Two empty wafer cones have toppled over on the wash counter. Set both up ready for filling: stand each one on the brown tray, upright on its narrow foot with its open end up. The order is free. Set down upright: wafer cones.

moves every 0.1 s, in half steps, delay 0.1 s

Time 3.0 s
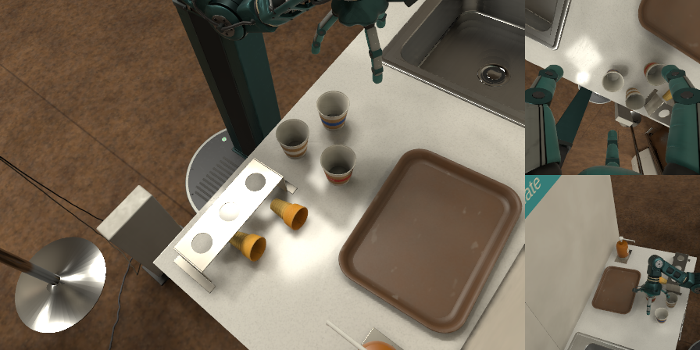C559 R522663412500600500435500424148t500416653i573542653m427542653e463641426

hold
R498500490502506501500t500506500i495497500m505497500
R492500475502514504500t500512500i490494500m510494500
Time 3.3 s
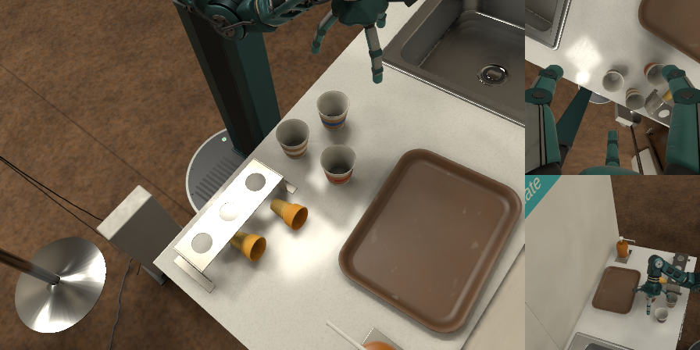C559 R522663412500600500435500424148t500416653i573542653m427542653e463641426

R486500457503522505500t500511500i490494500m510494500
R482502446505528507500t500509500i491495500m509495500
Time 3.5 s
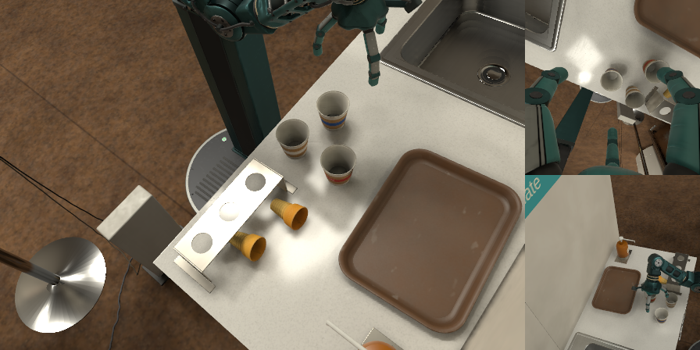C559 R521663409498600501431499428134t500425653i565538653m435538653e462641425

R479502438505532509500t500506500i491495500m509495500
R477502434505534509500t500505500i491495500m509495500
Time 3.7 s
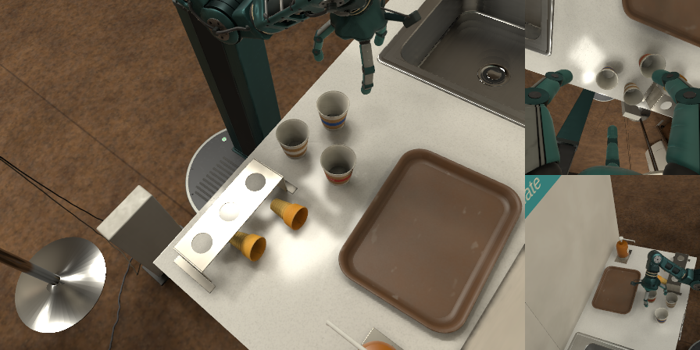C559 R519663403496600504423499436123t500430653i560535653m440535653e461640422

R477500431504536508500t500505500i491495500m509495500
R475500430504538508500t500507500i491495500m509495500
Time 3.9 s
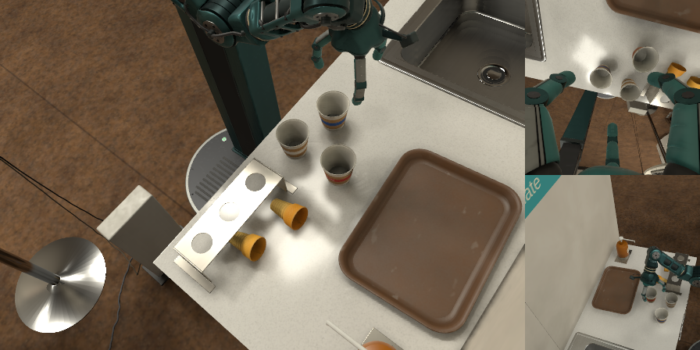C559 R516663396493600506416497446112t500433653i554531653m446531653e460638419

R474500431505538509500t500508500i491495500m509495500
R472500430505538509500t500508500i496498500m504498500
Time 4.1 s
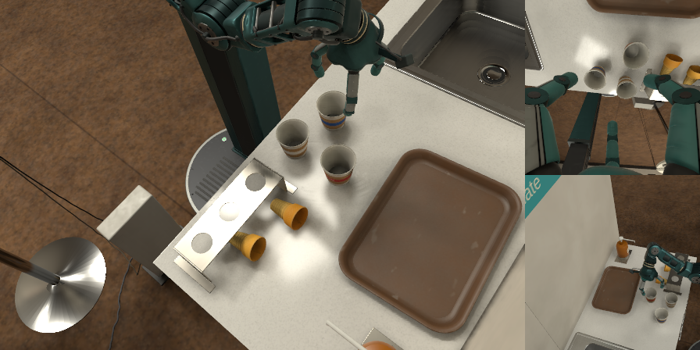C559 R514663389491599509409495458101t500437653i549528653m451528653e459636415

R472502430505538509500t500508500i496498500m504498500
R471500432504538508500t500508500
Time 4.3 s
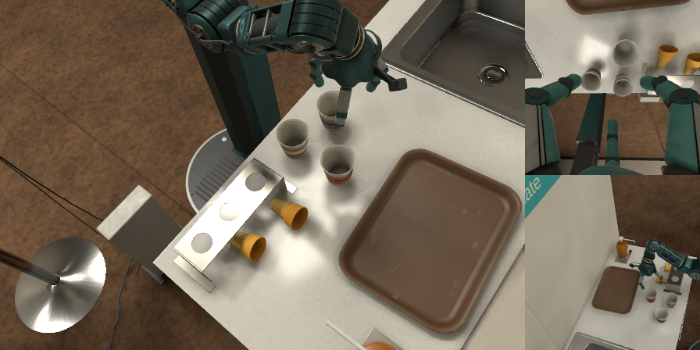C559 R511663382488599513405493471093t500443653i546527653m454527653e457634411

R471500434504538508500t500501500i493496499m507496499
R471500434504538508500t500514498i477486495m523486495
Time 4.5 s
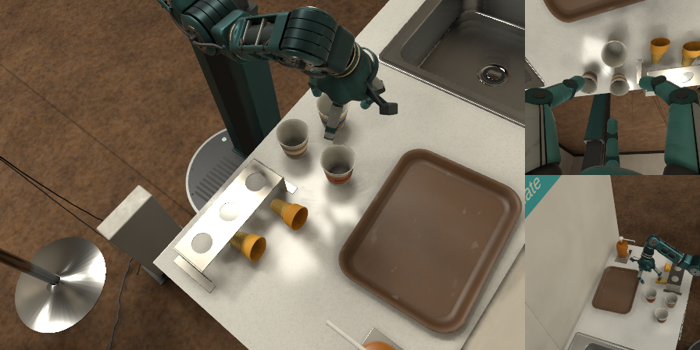C559 R508663374487598516402490484087t500447653i545526653m455526653e456631407

R469500435504536508500t500501500i499499500m501499500
R469500435502536507500t500501500i506504501m494504501
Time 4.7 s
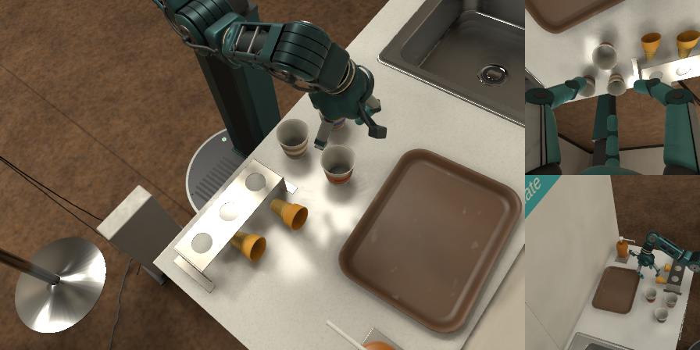C559 R505664368487597520401487497065t500453652i533519651m467519651e454628404

R466500435502538507500
R466500438502538507500
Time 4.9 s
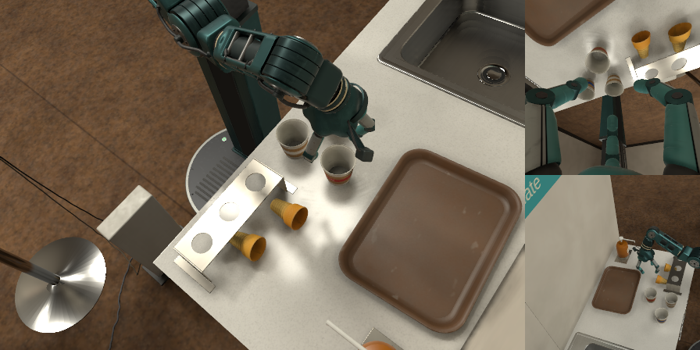C559 R501664361487596523402484510078t500451653i540523653m460523653e452624400

R465498439502538507500t500499500
R465498439502538507500
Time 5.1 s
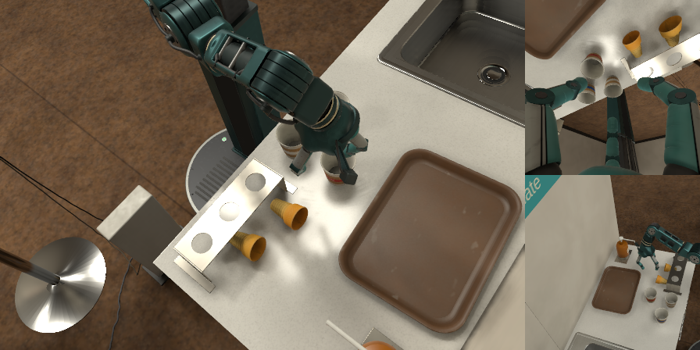C559 R498664355488596526405481524083t500450653i543525653m457525653e450621397

R465498445501536506500
R467498452499532504500
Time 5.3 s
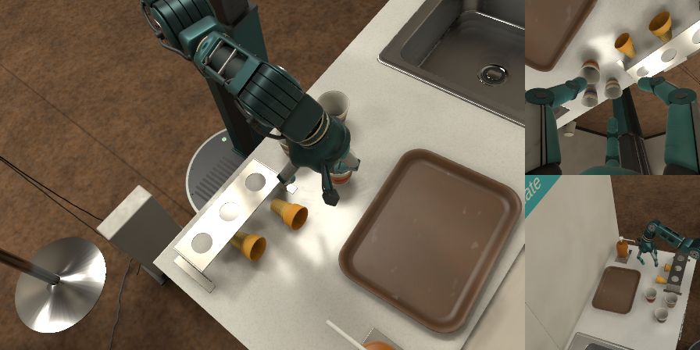C559 R494663349489595529409479536084t500450653i543525653m457525653e448616393

R472500461499526504500
R477500468499522504500
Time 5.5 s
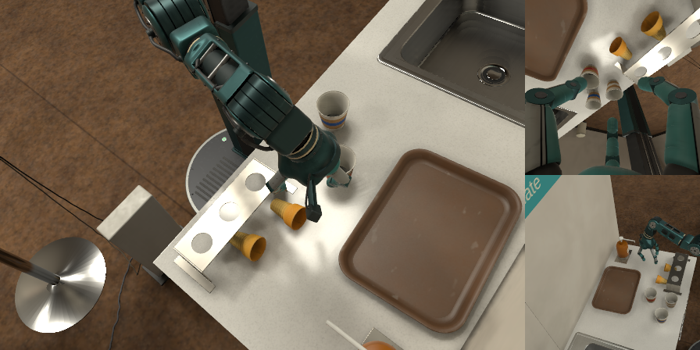C559 R491663344491595530414477546084t500450653i543525653m457525653e446612391

R485498480500514503500
hold
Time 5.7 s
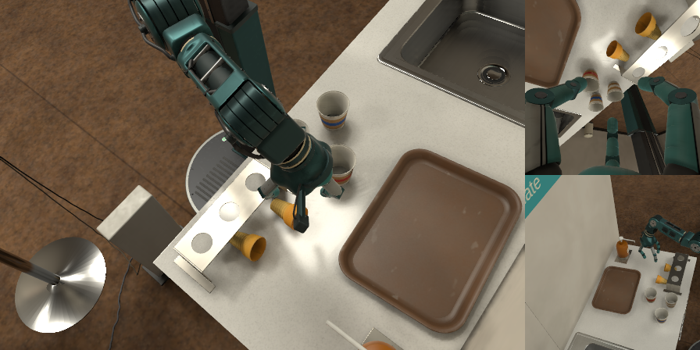C559 R488663341492595531418476552084t500450653i543525653m457525653e445609389

hold
R500500500498500499500
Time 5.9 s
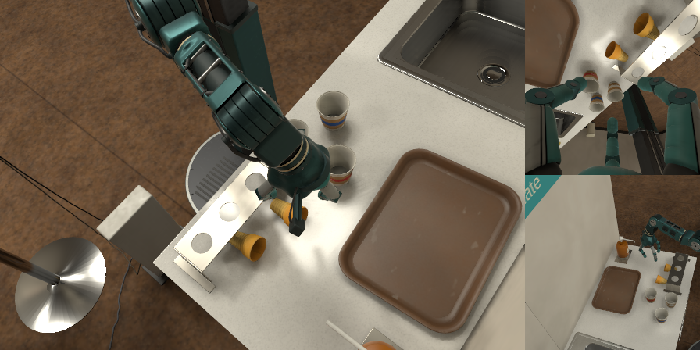C559 R488663340492595531419476553084t500450653i543525653m457525653e445607389

hold
hold
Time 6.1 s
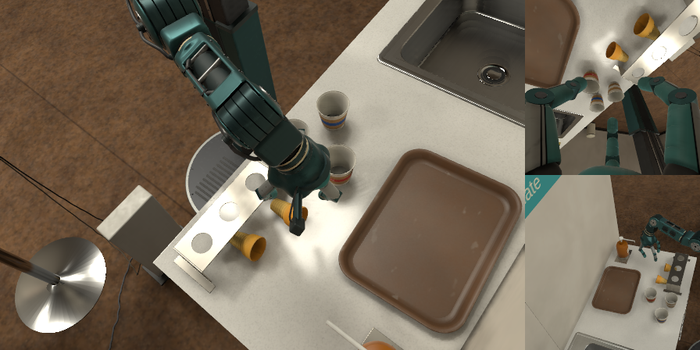C559 R488663340492595530419476553084t500450653i543525653m457525653e445608389

R500500500
R500504500
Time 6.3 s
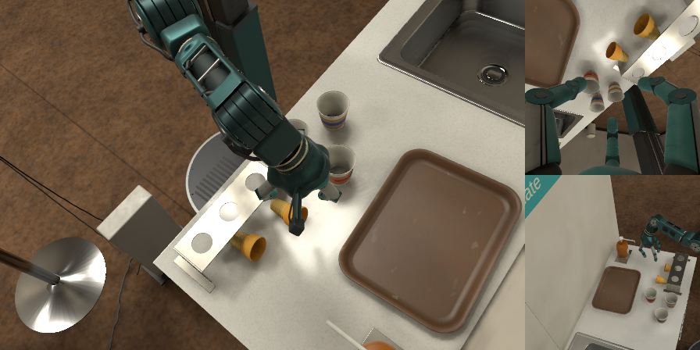C559 R488663340492595530419476553084t500450653i543525653m457525653e445608389

R500512500e501506498
R500522500e501520498
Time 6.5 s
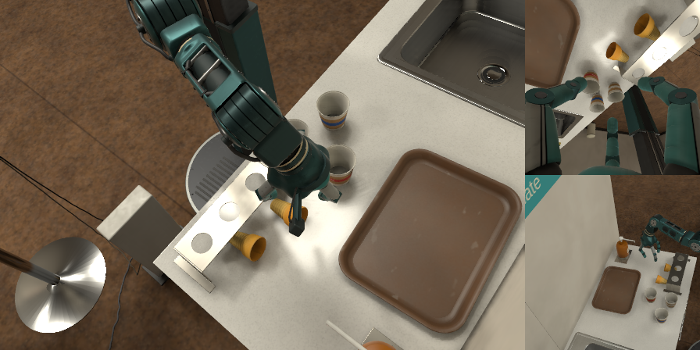C559 R488664340492595530419476553084t500450653i543525653m457525653e445608389

R500534500e500534500
R500546500e500540500
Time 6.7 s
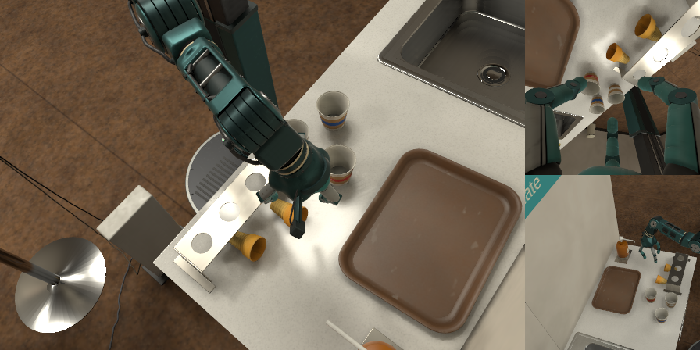C559 R488668340492595530419476553084t500450653i543525653m457525653e445612389

R500550500e500540500
R500546500e500540500
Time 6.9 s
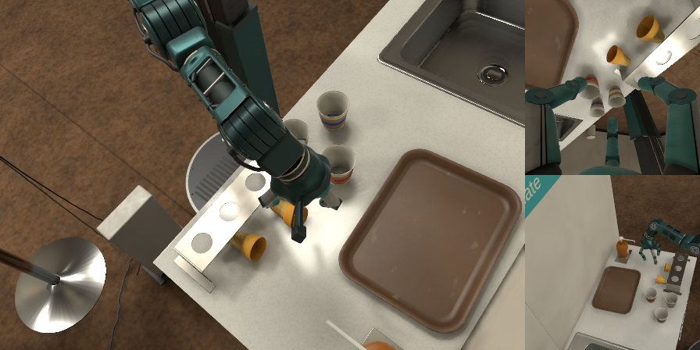C559 R488672340492595530419476553084t500450653i543525653m457525653e445614389

R500542500e500542500
R500540500e500542500
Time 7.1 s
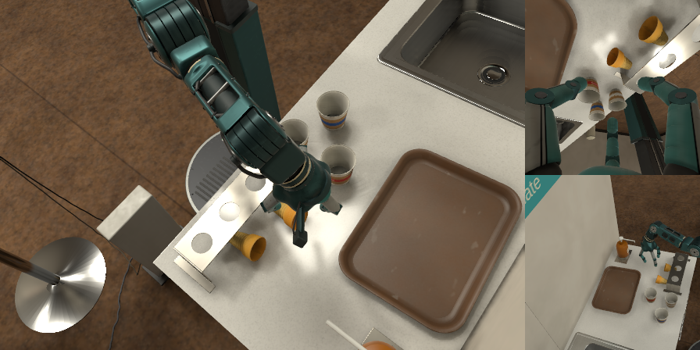C559 R488677340492595531419476553084t500450653i543525653m457525653e445618389

R499540502e501544498
R500538500e500540500
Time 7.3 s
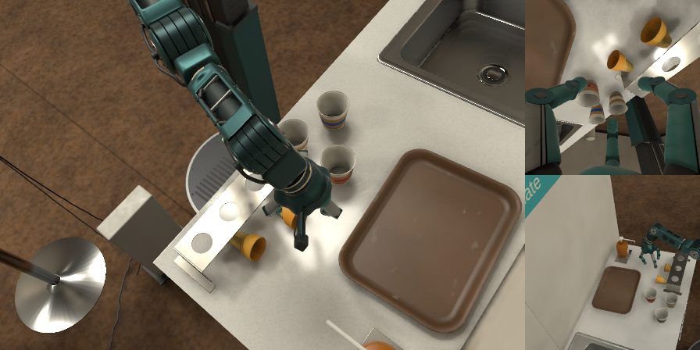C559 R488681340492595530419476553084t500450653i543525653m457525653e445623389

R500538500e500538500
R500538500e500536500
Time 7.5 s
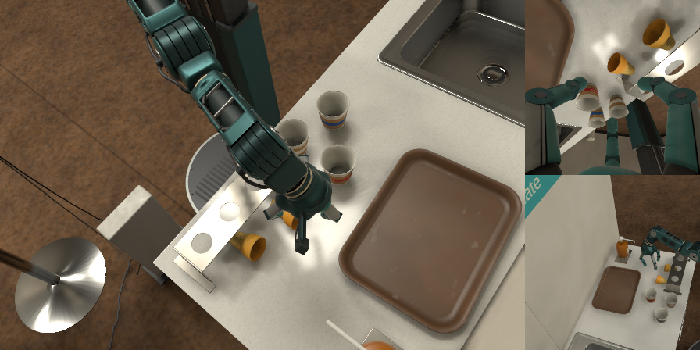C559 R488685340492595530419476553084t500450653i543525653m457525653e445627389

R500536500e500536500
R499536502e501540498
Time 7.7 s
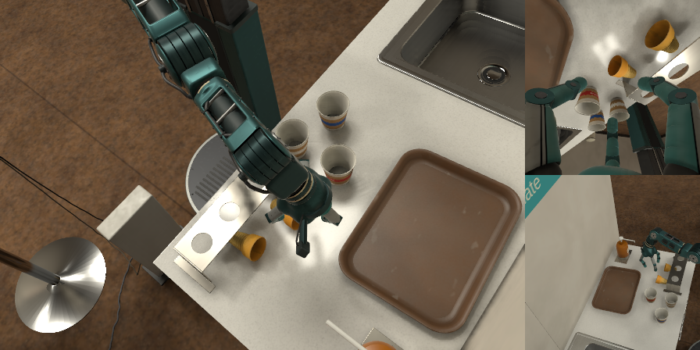C559 R488690340492595530419476553084t500450653i543525653m457525653e445633389

R500536500e500538500
R500538500e500538500
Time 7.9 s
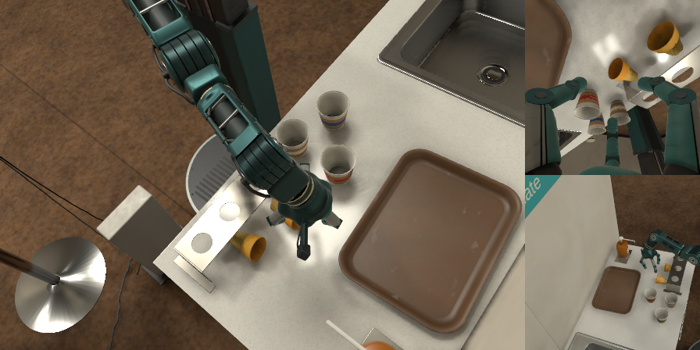C559 R488693340492595530419476553084t500450653i543525653m457525653e445635389

R500538500e500538500
R500538500e500538500
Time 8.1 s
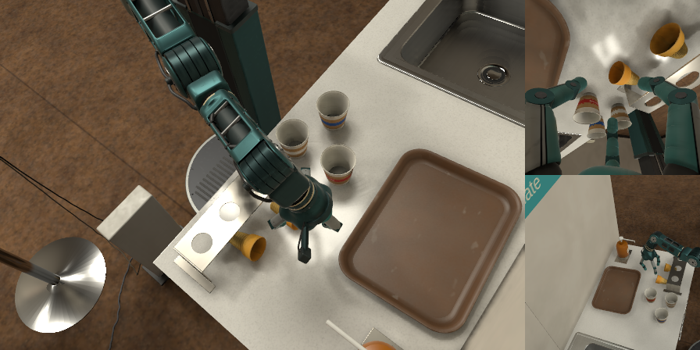C559 R488697340492595530419476553084t500450653i543525653m457525653e445639389

R499538502e501540498
R500536500e500536500
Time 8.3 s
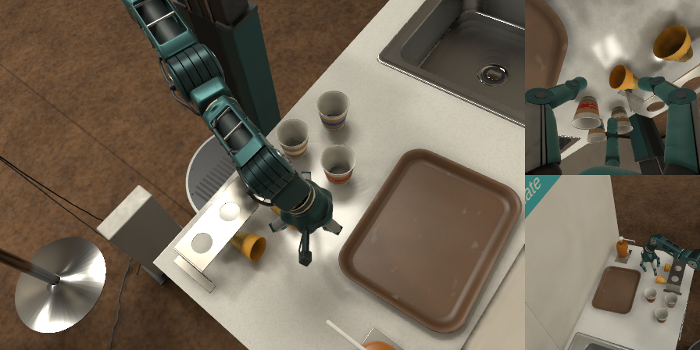C559 R488701340492595530419476553084t500450653i543525653m457525653e445643389

R500536500e500536500
R500532500e500536500
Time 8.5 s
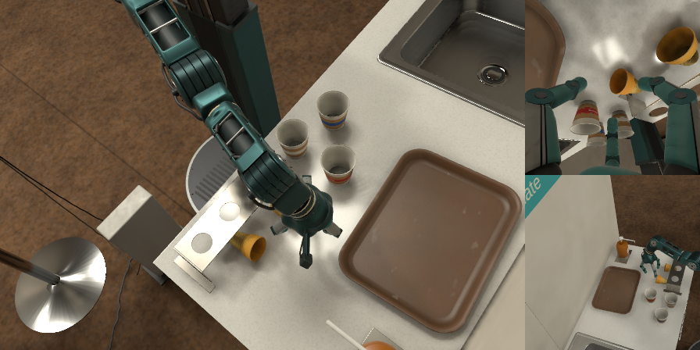C559 R488705340492595530419476553084t500450653i543525653m457525653e445647389

R500526500e500536500
Re500524500
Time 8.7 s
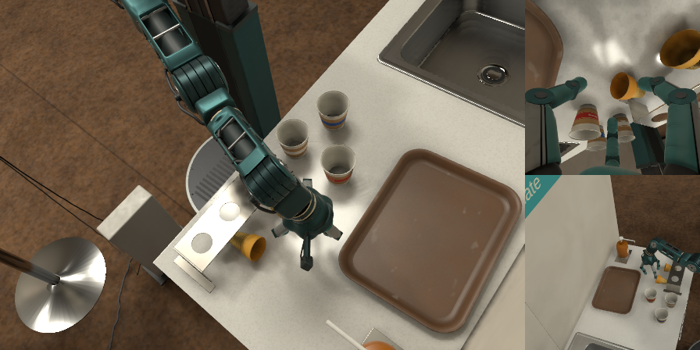C559 R488708340492595530419476553084t500450653i543525653m457525653e445650389

R499504502
hold
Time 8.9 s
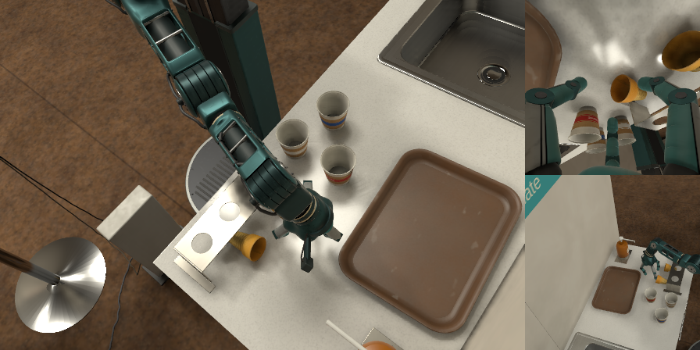C559 R488709340492595530419476553084t500450653i543525653m457525653e445654389

R499502502
hold
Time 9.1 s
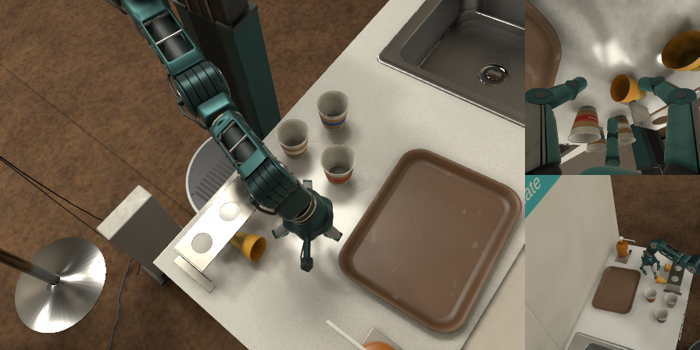C559 R488709340492595530419476553084t500450653i543525653m457525653e445654389

hold
R497512503503502500500
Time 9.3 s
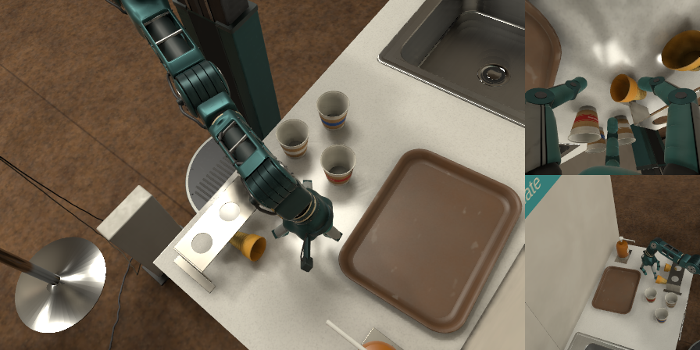C559 R488709340492595530419476553084t500450653i543525653m457525653e445654389

R492532509505502497500
R490544512507502495500
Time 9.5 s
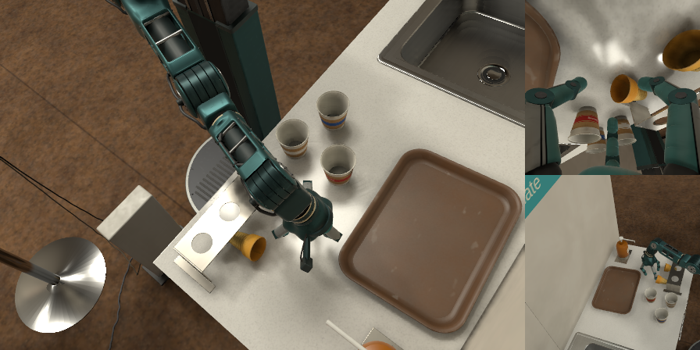C559 R488711341493595532419476554084t500450653i543525653m457525653e445654389

R491544514
R495534512503500497500
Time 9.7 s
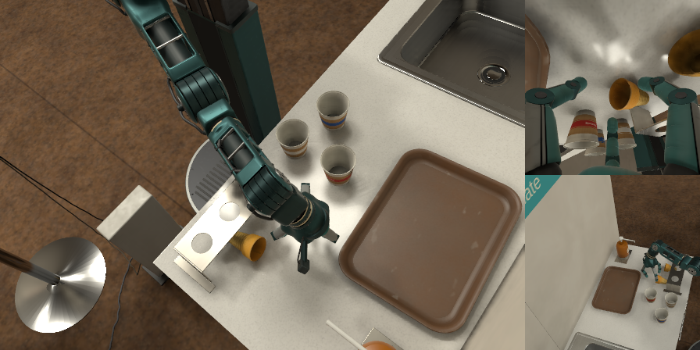C559 R487715342495594534419476553084t500450653i543525653m457525653e443659389

R498528512
R499518507
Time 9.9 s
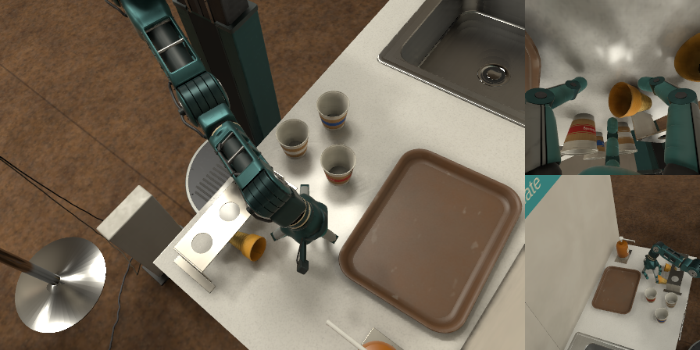C559 R487719343495594534419477553084t500450653i543525653m457525653e442663390

R501510506
hold
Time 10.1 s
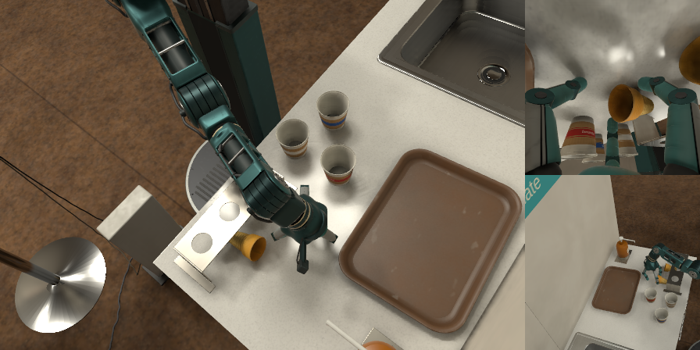C559 R487721344495594534419477553084t500450653i543525653m457525653e442665391

hold
Rt500501500i499500500m501500500
